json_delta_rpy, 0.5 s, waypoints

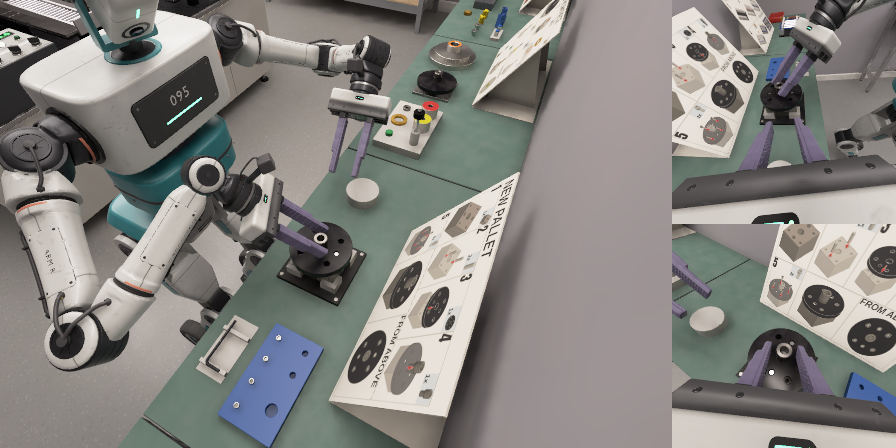R 480 -54 103, 63 32 -71, 45 -89 0, 46. L 452 110 147, 12 -78 -62, -99 -15 0, 40. Base. Camera 710 -409 695, -29 54 -79, 89 46 -1

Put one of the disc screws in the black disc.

{"right": {"position": {"x": 1.0, "y": -37.1, "z": 37.0}, "rotation": {"roll": -4.3, "pitch": 13.2, "yaw": -8.4}, "grip": 0.34}}
